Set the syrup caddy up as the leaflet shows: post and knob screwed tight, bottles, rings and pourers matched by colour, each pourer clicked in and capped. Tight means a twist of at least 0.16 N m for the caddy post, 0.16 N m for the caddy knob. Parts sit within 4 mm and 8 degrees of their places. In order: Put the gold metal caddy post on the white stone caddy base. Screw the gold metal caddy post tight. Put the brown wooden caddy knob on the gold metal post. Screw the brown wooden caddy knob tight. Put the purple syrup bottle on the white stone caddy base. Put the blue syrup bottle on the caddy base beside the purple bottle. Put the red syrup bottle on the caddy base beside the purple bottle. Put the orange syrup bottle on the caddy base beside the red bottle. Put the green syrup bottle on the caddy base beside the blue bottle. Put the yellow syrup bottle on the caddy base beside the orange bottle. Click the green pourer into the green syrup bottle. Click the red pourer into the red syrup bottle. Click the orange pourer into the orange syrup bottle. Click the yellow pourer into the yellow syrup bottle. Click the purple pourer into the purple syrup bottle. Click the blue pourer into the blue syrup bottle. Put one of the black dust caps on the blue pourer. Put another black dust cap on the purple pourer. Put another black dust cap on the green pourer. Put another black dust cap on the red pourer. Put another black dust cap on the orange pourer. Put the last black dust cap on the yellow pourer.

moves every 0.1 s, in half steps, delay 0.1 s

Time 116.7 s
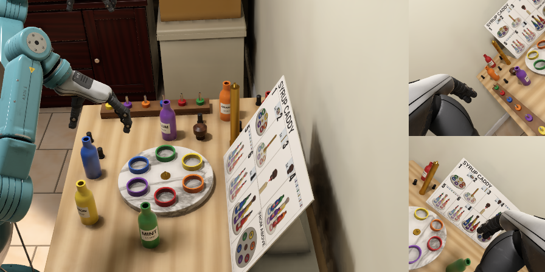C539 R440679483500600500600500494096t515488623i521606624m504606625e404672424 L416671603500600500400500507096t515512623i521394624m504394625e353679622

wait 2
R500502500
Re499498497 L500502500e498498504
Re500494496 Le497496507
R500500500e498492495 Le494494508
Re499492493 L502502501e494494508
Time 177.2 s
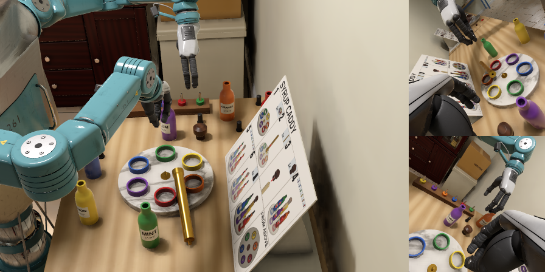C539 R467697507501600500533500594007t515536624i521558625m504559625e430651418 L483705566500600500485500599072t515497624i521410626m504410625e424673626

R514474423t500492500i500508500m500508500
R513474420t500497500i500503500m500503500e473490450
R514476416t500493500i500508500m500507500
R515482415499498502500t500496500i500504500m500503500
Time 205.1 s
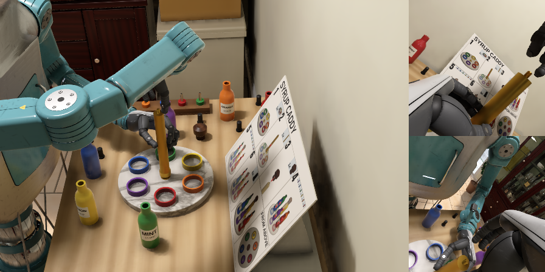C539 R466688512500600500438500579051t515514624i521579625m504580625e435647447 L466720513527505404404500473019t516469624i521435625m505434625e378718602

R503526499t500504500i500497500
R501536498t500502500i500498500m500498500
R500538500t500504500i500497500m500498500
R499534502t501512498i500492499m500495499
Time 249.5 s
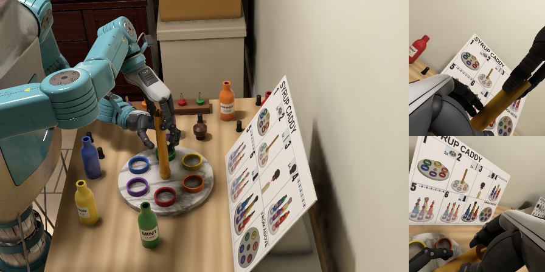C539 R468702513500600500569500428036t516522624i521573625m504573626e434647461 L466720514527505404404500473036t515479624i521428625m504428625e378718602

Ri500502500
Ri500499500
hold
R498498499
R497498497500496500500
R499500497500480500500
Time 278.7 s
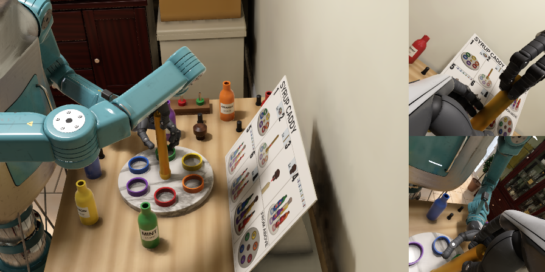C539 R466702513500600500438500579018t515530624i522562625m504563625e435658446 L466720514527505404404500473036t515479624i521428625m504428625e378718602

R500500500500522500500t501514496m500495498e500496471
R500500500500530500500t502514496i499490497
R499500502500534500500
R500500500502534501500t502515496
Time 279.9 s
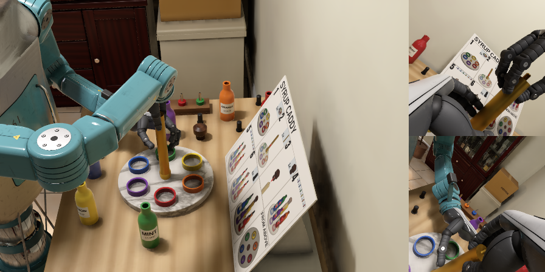C539 R466702513500600500499500600017t515530624i521562625m504562625e433654428 L466720514527505404404500473036t515479624i521428625m504428625e378718602

R499500502500512500500
hold
hold
R499498502500508500500
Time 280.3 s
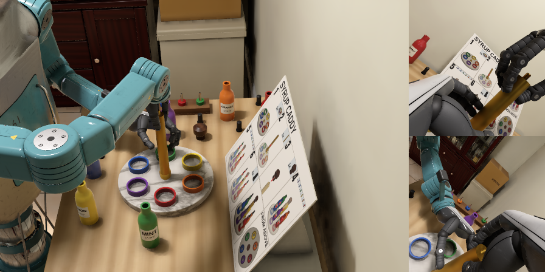C539 R466702514500600500510500600017t515530624i522561625m504562625e433653426 L466720514527505404404500473036t515479624i521428625m504428625e378718602

R499498502500516500500
R499498502500524500500
R499500502500530500500
R501500503500534500500e496470494
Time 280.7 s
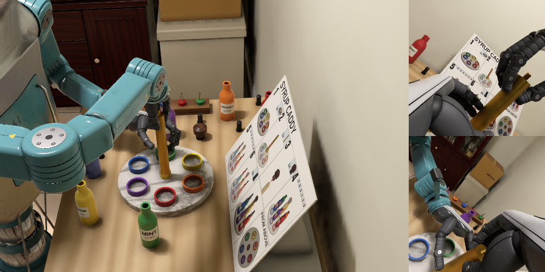C539 R466702514500600500520500598017t515530624i522561625m504562625e432651425 L466720514527505404404500473036t515479624i521428625m504428625e378718602

R501498503500534500500
R499500502500534500500
R499500502500534500500
R501500503500534500500
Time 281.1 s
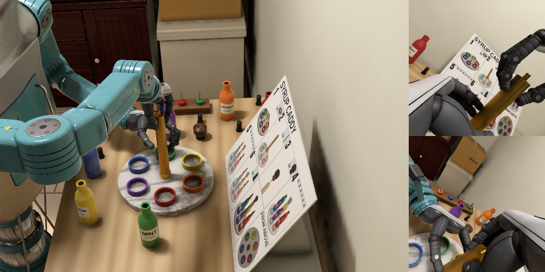C539 R467702514500600500544500590017t515530624i522561625m504562625e432646424 L466720514527505404404500473036t515479624i521428625m504428625e378717602

R501500503500534500500
R501500503500536500500
R501500503500534500500e500482513
R501500503500528500500
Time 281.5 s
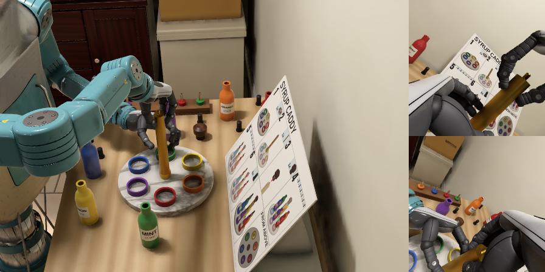C539 R467702514500600500565500576017t514530624i522561625m504562625e432642425 L466720514527505404404500473036t515479624i521428625m504428625e378718602

R501500503498520499500
R501500503498512499500
R501500503500504500500
Rt504518494m501494497
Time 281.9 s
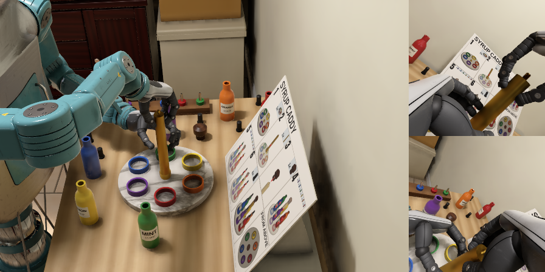C539 R467702514500600500576500565017t514530624i522561625m504562625e432640427 L466720514527505404404500473036t515479624i521428625m504428625e378717602

hold
hold
R499500502500506500500
R499500502500514500500
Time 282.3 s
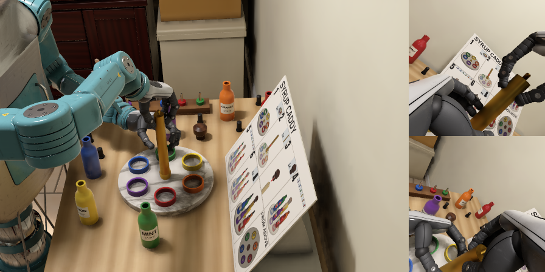C539 R467703514500600500576500565017t515529624i522561625m504562625e432640427 L466720514527505404404500473036t515479624i521428625m504428625e378717602

R499500502500524500500
R499500502500532500500
R501500503498534499500
R501500503498534499500
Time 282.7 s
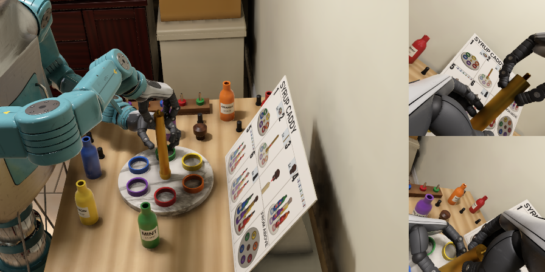C539 R467703514500600500586500552017t515530624i522561625m504562625e432640429 L466720514527505404404500473036t515479624i521428625m504428625e378717602

R501498503500534500500e503490526
R499498502500534500500
R499500502500536500500
R501500503499536502500
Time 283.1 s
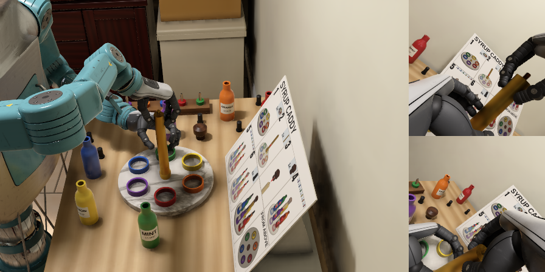C539 R468703514500600500596500529017t515530624i522561625m504562625e433639434 L466720514527505404404500473036t515479624i521428625m504428625e378718602

R501500503499534502500e505510531
R501498503498534499500e506522525
R499498502498528499500t505518495i498489496
R499498502500520500500e503520517
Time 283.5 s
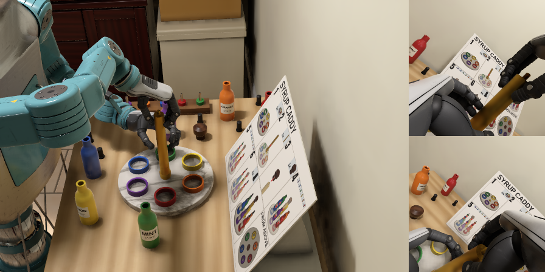C539 R468702514500600500600500504017t515530624i522561625m504562625e434641440 L466720514527505404404500473036t515479624i521428625m504428625e378718602

R499498502500512500500
hold
hold
hold
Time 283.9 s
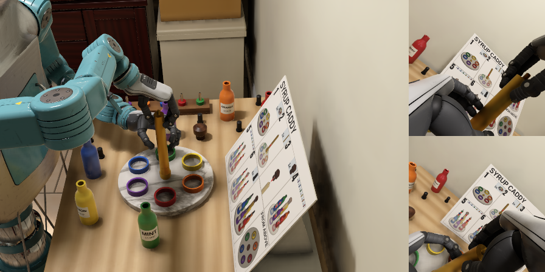C539 R468702514500600500600500494017t516530624i521562625m504562625e435643442 L466720514527505404404500473036t515479624i521428625m504428625e378717602

R499498502499506502500e501508507
R499498502499514502500e503516512
R501498503500524500500e503524521
R501498503500530500500
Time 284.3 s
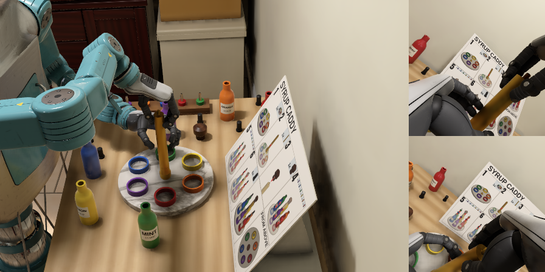C539 R468702514500600500599500487017t516530624i521562625m504562625e435646444 L466720514527505404404500473036t515479624i521428625m504428625e378718602

R501498503500534500500
R501500503500536500500
R501500503497536501500
R501498503497534501500
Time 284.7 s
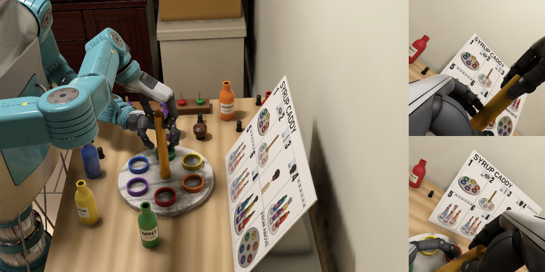C539 R468702514500600501594500466017t516530624i520562625m504562625e435648449 L466720514527505404404500473036t515479624i521428625m504428625e378717602

R501500503500534500500t502518494
R501500503500534500500e496496533
R501500503500536500500
R501500503500534500500
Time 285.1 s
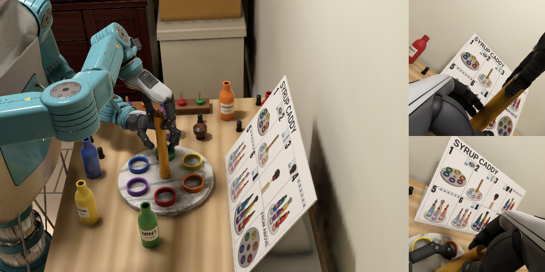C539 R468702514500600500583500444017t515530624i520562625m504562625e435649456 L466720513527505404404500473036t515479624i521428625m504428625e378717602

R499500502499528502500
R499500502499520502500
hold
R499500502500504500500
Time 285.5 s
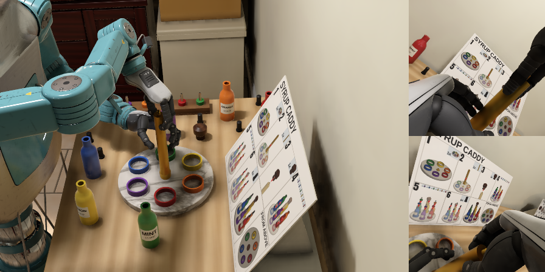C539 R469702513500600500570500428017t515530624i520562625m504563625e434649461 L466720514527505404404500473036t515479624i521428625m504428625e378717602

hold
R499500502499500502500
hold
hold
Rt502509498i500494498m500497499
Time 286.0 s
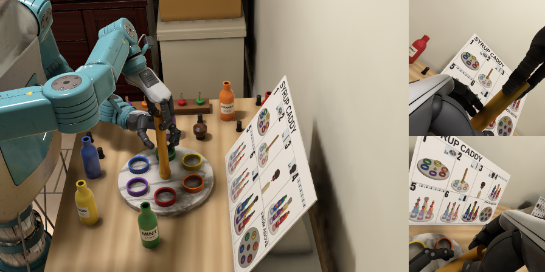C539 R469702513500600500569500427019t514529624i521563625m504564625e434650461 L466720514527505404404500473036t515479624i521428625m504428625e378717602

Rt499500500i500499500m500499500
Rt500499500i500501500m500501500
Rt500499500i500502500m500502500
Rt501498500i500502500m500502500
Rt501497500i500502500m500502500
R500500500t500492500i500509500m500509500
Rt500490500i500511500m500511500
Rm500509500
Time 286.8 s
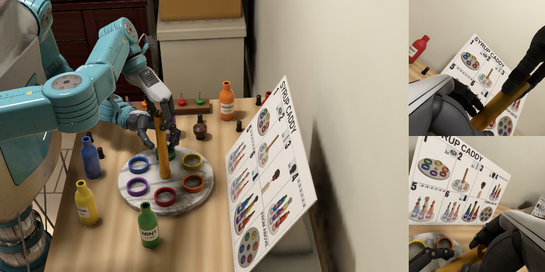C539 R468702514500600500569500427027t515525624i521567625m504568625e434650462 L466720514527505404404500473036t515479624i521428625m504428625e378717602

Rm500504500
hold
hold
R499500497
R497500497
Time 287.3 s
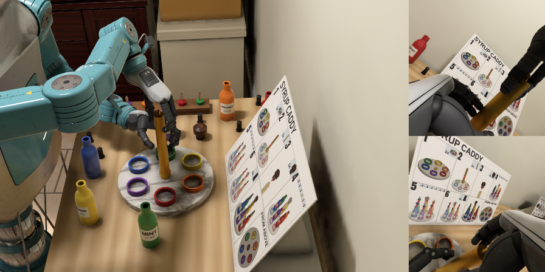C539 R468702514500600500569500427044t515517624i521576625m504577625e434650462 L466720514527505404404500473036t515479624i521428625m504428625e378717602

R497500497500490500500
R499500497500472500500e505488474
R501500498500448500500
R501500498500426500500
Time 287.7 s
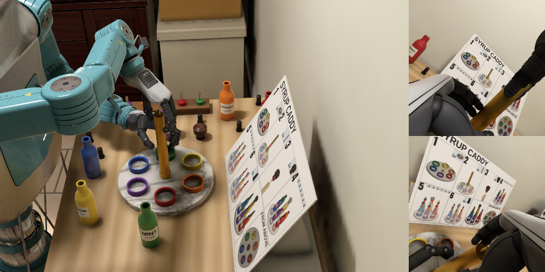C539 R468703513500600500578500438044t515517624i521576625m504577625e434649459 L466720514527505404404500473036t515479624i521428625m504428625e378718602

R500498500500414500500e504502420
R500498500502410501500
R500500500502408501500
R500502500500408500500
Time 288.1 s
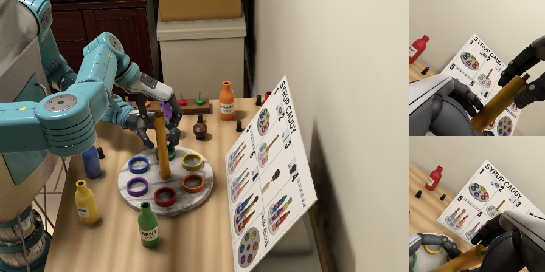C539 R468702514500600500600500496044t515517624i521576625m504577625e435648443 L466720514527505404404500473036t515479624i521428625m504428625e378717602

R500500500500408500500
R500500500502408501500
R501500498502408501500
R503500499501408503500
